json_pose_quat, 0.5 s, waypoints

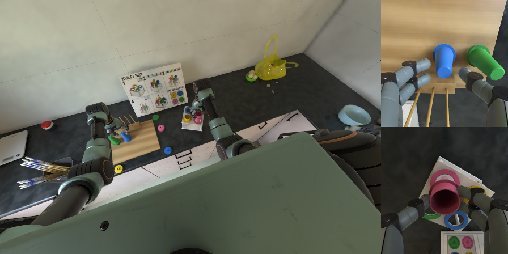R 533 -226 158, 1 0 -100, -7 100 0, 33, tips 0 -26 145, 12 25 147, -12 24 147. L 594 271 108, 0 0 -100, 0 100 0, 40, tips 0 29 146, 12 -28 147, -12 -28 146. Base. Head -20 61. Camera 117 -22 832, 45 -16 -88, -33 -94 0
{"right": {"position": [0.533, -0.226, 0.158], "rotation": [0.005, -0.037, 0.999, 0.001], "gripper": 0.033, "thumb": [0.000, -0.026, 0.145], "index": [0.012, 0.025, 0.147], "middle": [-0.012, 0.024, 0.147]}, "left": {"position": [0.594, 0.271, 0.108], "rotation": [0.001, 0.002, -1.000, 0.001], "gripper": 0.040, "thumb": [0.000, 0.029, 0.146], "index": [0.012, -0.028, 0.147], "middle": [-0.012, -0.028, 0.146]}, "base": [0.000, 0.000, 0.000], "head": [-0.340, 1.070]}

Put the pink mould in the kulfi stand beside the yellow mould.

{"right": {"position": [0.533, -0.225, 0.145], "rotation": [0.002, -0.042, 0.999, 0.003], "gripper": 0.018, "thumb": [0.000, -0.015, 0.142], "index": [0.012, 0.015, 0.144], "middle": [-0.012, 0.015, 0.145]}, "left": {"position": [0.594, 0.271, 0.095], "rotation": [0.000, -0.002, -1.000, 0.001], "gripper": 0.039, "index": [0.012, -0.029, 0.147], "middle": [-0.012, -0.027, 0.146]}}
